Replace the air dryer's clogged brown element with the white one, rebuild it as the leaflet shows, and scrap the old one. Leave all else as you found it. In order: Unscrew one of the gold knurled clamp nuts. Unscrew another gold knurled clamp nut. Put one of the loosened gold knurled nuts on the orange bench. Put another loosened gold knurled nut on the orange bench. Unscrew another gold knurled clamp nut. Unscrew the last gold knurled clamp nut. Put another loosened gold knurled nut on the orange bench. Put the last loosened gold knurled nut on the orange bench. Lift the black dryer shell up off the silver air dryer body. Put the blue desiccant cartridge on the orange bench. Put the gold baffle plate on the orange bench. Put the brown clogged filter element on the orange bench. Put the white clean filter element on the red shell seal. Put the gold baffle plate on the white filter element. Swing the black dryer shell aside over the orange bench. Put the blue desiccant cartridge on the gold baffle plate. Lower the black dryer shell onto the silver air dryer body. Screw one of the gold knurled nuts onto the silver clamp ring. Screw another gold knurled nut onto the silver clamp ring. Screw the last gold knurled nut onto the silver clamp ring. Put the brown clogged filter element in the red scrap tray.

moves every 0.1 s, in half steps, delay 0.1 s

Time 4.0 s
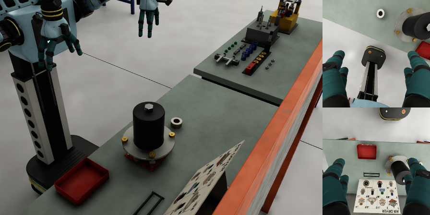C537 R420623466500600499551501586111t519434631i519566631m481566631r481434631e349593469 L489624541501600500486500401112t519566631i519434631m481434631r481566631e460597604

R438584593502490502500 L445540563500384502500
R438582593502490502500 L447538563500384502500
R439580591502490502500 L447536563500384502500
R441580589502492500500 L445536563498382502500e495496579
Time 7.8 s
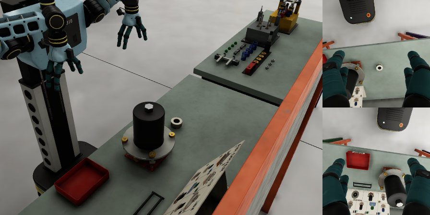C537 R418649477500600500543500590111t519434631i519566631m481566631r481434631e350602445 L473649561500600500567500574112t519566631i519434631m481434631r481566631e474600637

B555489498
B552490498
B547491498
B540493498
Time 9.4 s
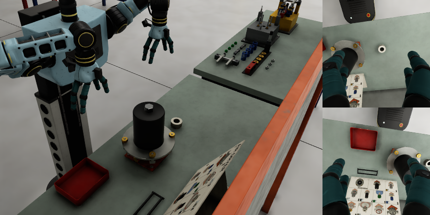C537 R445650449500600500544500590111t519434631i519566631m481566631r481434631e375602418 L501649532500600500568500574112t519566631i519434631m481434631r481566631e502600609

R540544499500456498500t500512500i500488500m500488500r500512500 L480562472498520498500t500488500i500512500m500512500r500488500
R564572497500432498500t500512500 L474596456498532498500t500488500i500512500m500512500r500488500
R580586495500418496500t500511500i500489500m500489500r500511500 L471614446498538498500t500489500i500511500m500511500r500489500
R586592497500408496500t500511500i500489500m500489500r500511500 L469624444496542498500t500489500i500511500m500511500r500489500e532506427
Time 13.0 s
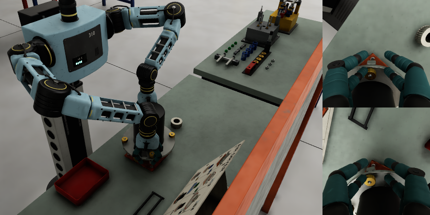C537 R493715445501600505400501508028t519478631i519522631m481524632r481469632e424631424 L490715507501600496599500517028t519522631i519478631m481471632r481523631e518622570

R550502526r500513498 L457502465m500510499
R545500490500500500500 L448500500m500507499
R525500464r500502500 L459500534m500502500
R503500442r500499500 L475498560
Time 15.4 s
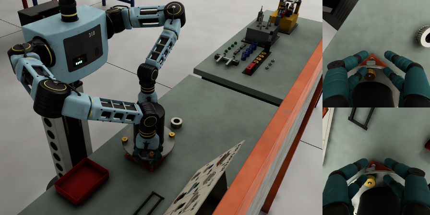C537 R493715445501600505400501508028t519478631i519522631m481522631r481469632e424632424 L491715508501600495599500517029t519522631i519477631m481470632r481522631e517622570

R548500526r500513498 L457500465m500513499
R546496492 L446500500m500508499
R525496464r500502500 L457498534m500502500
R505498439r500499500 L473498560
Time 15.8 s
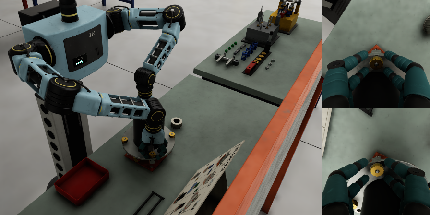C537 R499716451500600505400500508028t519478631i519522631m481523631r481478631e430632429 L487715501501600495599500517029t519522631i519477631m481478631r481522631e516622562

R492498426m500499500 L484498576
R469500440m500493499 L512498567m500499500
R448500472m500492499 L542498541r500494498
R451502518m500497500 L548500496r500498499e507516532
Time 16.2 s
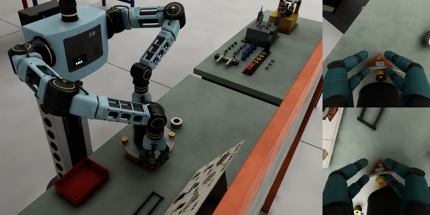C537 R499716442500600506400500507028t519478631i519522631m481525631r481478631e428633427 L485715510501600494598500517029t519522631i519477631m481478631r481524632e517621570

R470502553 L537500459
R490500569m500501500 L521500436
R502498570 L508500431
R525498556r500509499 L483498443
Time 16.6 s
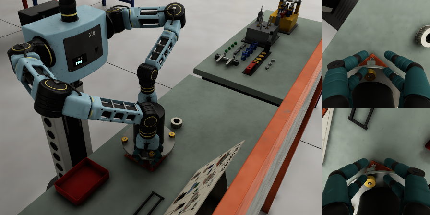C537 R493716445501600505400501508028t519478631i519522631m481522631r481469632e424631424 L490715507501600495599500517029t519522631i519477631m481471632r481522631e518623571

R546498526r500513498 L455498468m500511498
R545496490 L446496502
R527498462r500502500 L459496534m500502500
R507498437r500499500 L473498558
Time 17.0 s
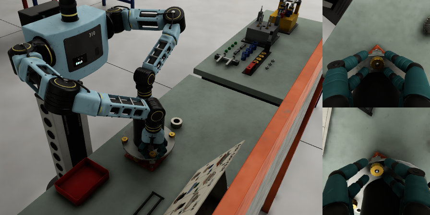C537 R499716451500600505400500508028t519478631i519522631m481523631r481479631e430633429 L487715501501600495599500517029t519522631i519477631m481478631r481522631e517624563

R494498426 L482500574m500499500
R469498440m500493499 L509500565r500492499
R447498470m500492499 L539500539r500491499e504490554
R451500514m500497500 L550500496r500497500
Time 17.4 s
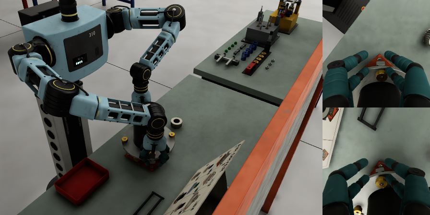C537 R499716442500600506400500507028t519478631i519522631m481525631r481478631e427634427 L484715510502600494598499517029t519522631i519477631m481478631r481525631e518624571

R472500550 L543500456
R492502569 L527500436r500501500
R506500570 L512498433
R527500554r500507499 L485498445m500508499
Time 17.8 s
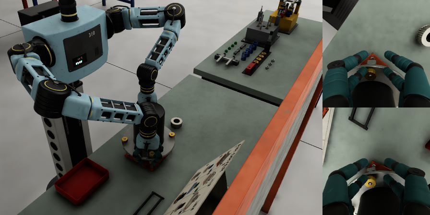C537 R494716445501600505400501508028t519478631i519522631m481522631r481471632e424632424 L490715507501600495599500517029t519522631i519477631m481470632r481522631e518623571

R548498526r500511499 L455498468m500511499
R546496492r500506499 L446498504
R525496466r500502500 L457498534m500501500
R505496441 L471498563e505490538
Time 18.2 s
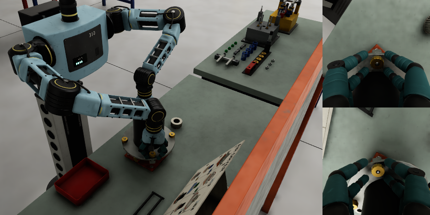C537 R499716451500600505400500508028t519478631i519522631m481522631r481478631e430633429 L487715500501600495599500517029t519522631i519477631m481478631r481522631e517624563

R490498427r500499500e483498485 L482498576e506488554
R465500443m500492498 L512500567r500492499e505490560
R446500474m500490498 L542498541r500491499
R450498520m500497499 L552500498r500497499
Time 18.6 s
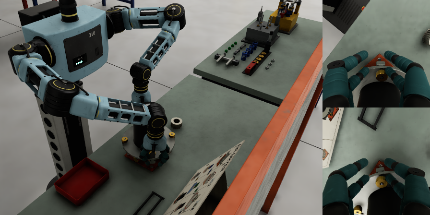C537 R499716442500600505400500507028t519478631i519522631m481525632r481478631e428633427 L484715510501600494599500517029t519522631i519477631m481478631r481525632e518623570

R470498551 L539500463
R488498549m500501500 L520500456r500501500
R497500534
Rr500509499
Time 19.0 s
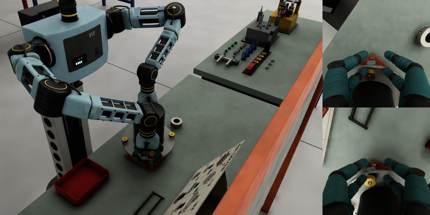C537 R493715445501600505400501508028t519478631i519522631m481522631r481470632e424631424 L490715508501600495599500517029t519522631i519477631m481472632r481522631e518623571

Rr500513498 L504498496m500511498
Rr500515498 Lm500513498
Rr500517497 Lm500515497
R494500504r500518497 Lm500517497
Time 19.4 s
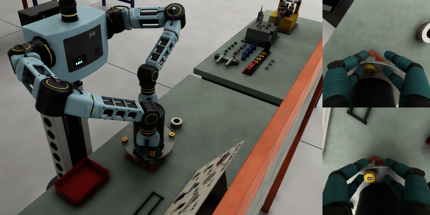C537 R493715447501600505400501508028t519478631i519522631m481522631r481468632e425631424 L491715506501600495599500517029t519522631i519477631m481468633r481522631e518623570

R495500508r500520496 L504498496m500519496
R496500526r500521495 L506500477m500520495
R503502540r500523495 L503500462m500522495
R527500536r500524494 L479502460m500523494
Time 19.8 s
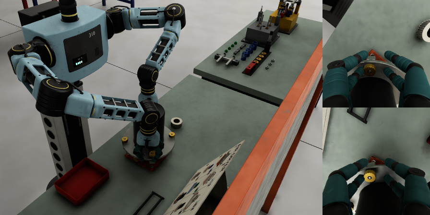C537 R494715448501600505400501508028t519478631i519522631m481522631r481469632e425631425 L491715505501600495599500516029t519522631i519477631m481469632r481522631e518623569

R547500514r500521494 L456500474m500522494
R545498484r500513496 L450500506m500515495
R525498460r500494502 L463500537m500496501
R505500435r500487504 L473498562m500488504e505488536
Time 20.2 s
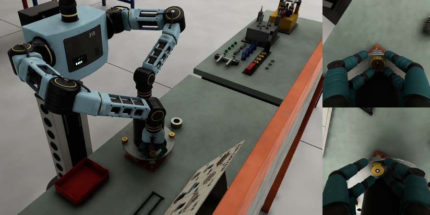C537 R499716451500600505400500508028t519478631i519522631m481522631r481492627e430633429 L487715500501600495599500517029t519522631i519477631m481491627r481522631e517624563

R488500427r500486504 L484500574m500487504
R465500441m500493499 L513500561m500491503r500493499
R446502474m500491499 L543500533
R451502520m500497500 L547500490
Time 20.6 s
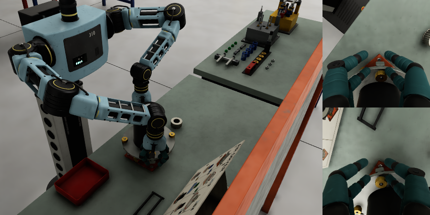C537 R499716442500600505400500507028t519478631i519522631m481525631r481480631e427633427 L484715510502600494598499517029t519522631i519477631m481480631r481524632e518622570

R472502554 L534500455m500499500r500499500
R490500571r500499500 L519500436
R504500572 L506500433r500501500
R529500554r500510498 L482500447m500508499
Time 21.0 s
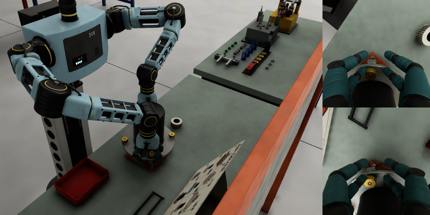C537 R493716446501600505400501508028t519478631i519522631m481522631r481469632e424632424 L490715506501600495599500517029t519522631i519477631m481470632r481522631e518623570

R548498522r500512498 L454500474m500509498
R545498486r500506499 L451500508m500504499e494496478
R527498458r500501500 L463500539m500501500
R507498435 L477500564
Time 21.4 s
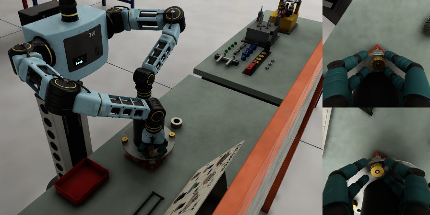C537 R499716451500600505400500508028t519478631i519522631m481522631r481478631e430633429 L486715500501600495599500517029t519522631i519477631m481478631r481523631e516624563

R490496427 L488500575m500499500
R463498443 L515500563r500492499
R444500477m500491498 L541498537r500493499
R450500520m500497499e470482476 L548498494r500498499
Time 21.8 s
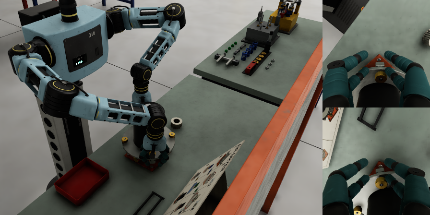C537 R499716442500600506400500507028t519478631i519522631m481525632r481478631e427634427 L485715510501600494598500517029t519522631i519477631m481478631r481525632e517622570

R470498553 L537498457
R490498569m500501500 L523498436
R504500568 L508498433
R528500550r500510499 L481498445m500509499
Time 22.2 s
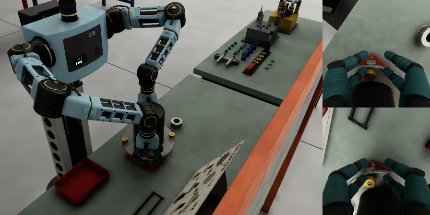C537 R493716446501600505400501508028t519478631i519522631m481522631r481469632e424632424 L491715507501600495599500517029t519522631i519477631m481470632r481522631e518622570

R548498520r500514498 L454498472m500512499
R545496486 L446496504m500506499e494494476
R527498460r500502499 L461496535m500501500
R507498437r500499500 L475498562
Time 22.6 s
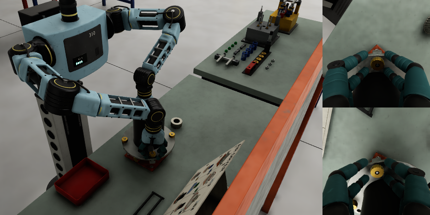C537 R499716451500600505400500508028t519478631i519522631m481522631r481479631e429633428 L487715501501600495599500517029t519522631i519477631m481478631r481522631e516623563

R492500426 L488500575
R465500447m500492499 L515500565r500492499
R446498478m500493499 L543500537
R450496522m500497500 L549500492r500498500
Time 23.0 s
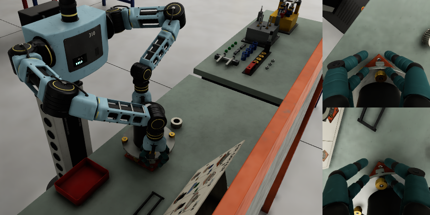C537 R499716441500600506400500507028t519478631i519522631m481525631r481478631e427634426 L485715510501600494598500517029t519522631i519477631m481478631r481524631e517621570

R470496555m500499500 L539498457
R490498571 L523498438
R506500570m500501500 L508498433
R529502554r500509499 L481498445m500509498e491500443
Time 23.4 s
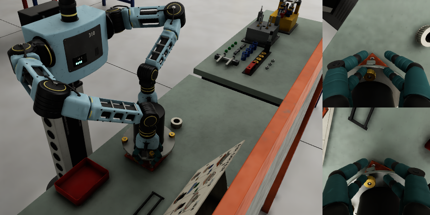C537 R493715445501600505400501508028t519478631i519522631m481522631r481469632e424632424 L491715507501600495599500517029t519522631i519477631m481469632r481522631e518622570

R548500520r500513498 L453500470m500512498
R545498486r500507499 L446498504
R525498458r500502500 L459498536m500502500
R507500435r500499500 L473500562m500499500
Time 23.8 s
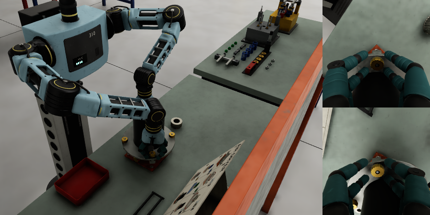C537 R499716451500600505400500508028t519478631i519522631m481523631r481479631e429634428 L487715501501600495599500517029t519522631i519477631m481478631r481522631e516622563

R492500428 L486500573
R468500449m500492499e470492474 L513500561r500493499
R446500480m500493499 L543500533r500494499
R452500524m500498499 L548500492r500498500
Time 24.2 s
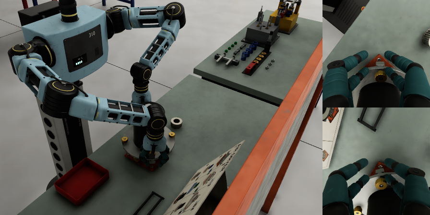C537 R499716441500600506400500507028t519478631i519522631m481524631r481478631e427634426 L484715510501600494598500517029t519522631i519477631m481478631r481524631e517621570

R474498552 L531500461e498500476
R504500548m500501500 L502500456
R521500532 L481500467
R519500516r500507499 L481500484m500505500
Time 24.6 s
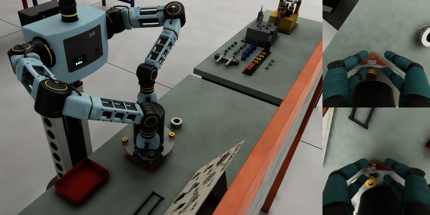C537 R494716445501600505400501508028t519478631i519522631m481522631r481472632e424632424 L490715507501600495599500517029t519522631i519477631m481473632r481522631e517621570

Rr500507499 Lm500505500
Rr500503500
Lm500501500
Rr500499500 L496498500
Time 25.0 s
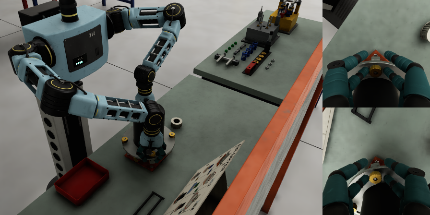C537 R497716447500600505400500507028t519478631i519522631m481523631r481478631e427632426 L488715505501600495598500517029t519522631i519477631m481478631r481522631e517621567

hold
Rm500490500r500510500
Rm500480495r500520495
Rm500480495r500521494
Rm500478492r500524490
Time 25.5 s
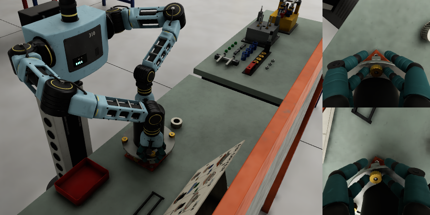C537 R497716447501600505400500507028t519478631i519522631m481518631r481481632e427632426 L488715505501600495598500517029t519522631i519477631m481478631r481522631e517621567

Rm500477490
hold
Rr500524490
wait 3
Lm500510500r500490500
Lm500521495r500479495
Lm500521494r500479494
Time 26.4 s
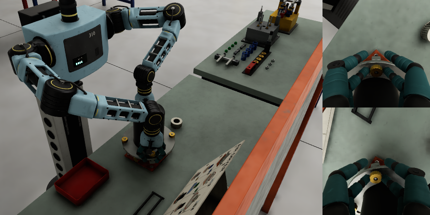C537 R497716447501600505400500507028t519478631i519522631m481517631r481481632e427632426 L488715505501600495598500517029t519522631i519477631m481479631r481521631e517621567

Lm500524490r500476490
Lm500524489r500476489
hold
hold
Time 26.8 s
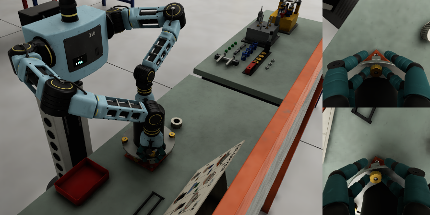C537 R497716447501600505400500507028t519478631i519522631m481517631r481481632e427632426 L488715505501600495598500517029t519522631i519477631m481482632r481518632e517621567

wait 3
R496496500 L498496500
hold
L500494502
hold
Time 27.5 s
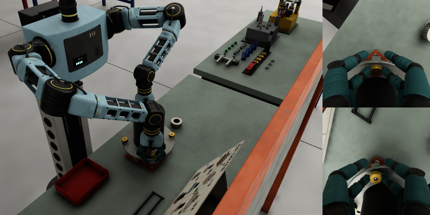C537 R497716447501600505400500508028t519478631i519522631m481517631r481481632e427632426 L488715505501600495598500517029t519522631i519477631m481482632r481518632e517621567

L500496502
R498496500
hold
L498496500
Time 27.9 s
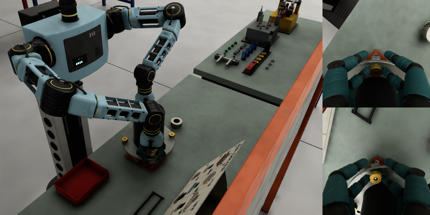C537 R497715447501600505400500508028t519478631i519522631m481517631r481481632e427632426 L488714505501600495599500517029t519522631i519477631m481482632r481518632e517621567

R496494502
R496492502 L498494502
R498488500 L498490502
R498484500 L498486502
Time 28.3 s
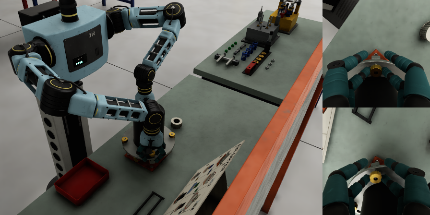C537 R497715447501600505400500508028t519478631i519522631m481517631r481481632e427632426 L488714505501600495599500517029t519522631i519477631m481482632r481518632e517621567

R498480500 L498482502
R498478500 L498480502
R494476499500502500500 L496478504
R483472489500508500500 L485472517500502500500
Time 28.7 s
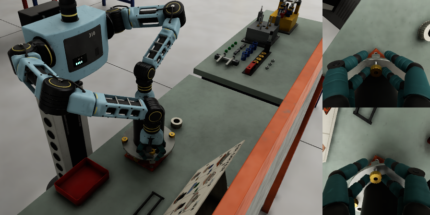C537 R497712447501600505400500508028t519478631i519522631m481517631r481481632e426631426 L488711505501600495599500517029t519522631i519477631m481482632r481518632e517620568

R466472475500518500500 L471474533500504500500
R446500456500530500500 L456508546500506500500
R431540440500540500500 L446552555500508500500
R424580434500544500500 L445590557500508500500e510568497
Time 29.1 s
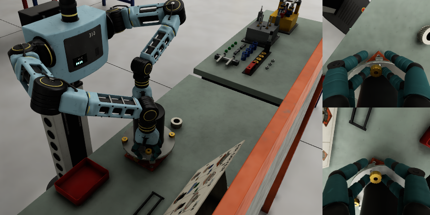C537 R491710443502600505402501518028t519478631i519522631m481517631r481481632e422628423 L484710510501600494599500515029t519522631i519477631m481482632r481518632e517618571

R424606436502544502500 L447608557502508502500e513604507
R433612441500540502500 L452606552500508502500e506624522
R440608451500536502500 L458596548500506500500e498624528
R455586466500526500500 L469576535e494598527
